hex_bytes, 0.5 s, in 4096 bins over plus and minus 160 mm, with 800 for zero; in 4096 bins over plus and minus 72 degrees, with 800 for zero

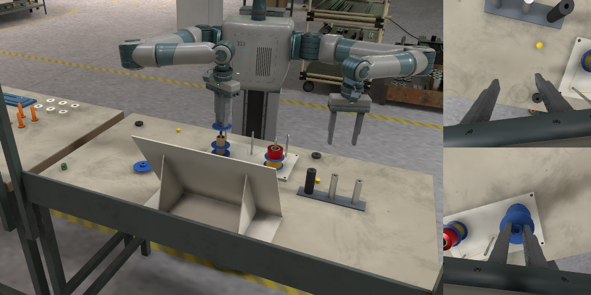R 14 632 1335, 0 100 0, -69 0 73, 23. L 430 647 1234, 0 100 0, -100 0 5, 72. Base. Camera 787, 1 48 88, 100 -2 0

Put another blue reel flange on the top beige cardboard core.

81381581C800800800E56800800800800800800705800800800
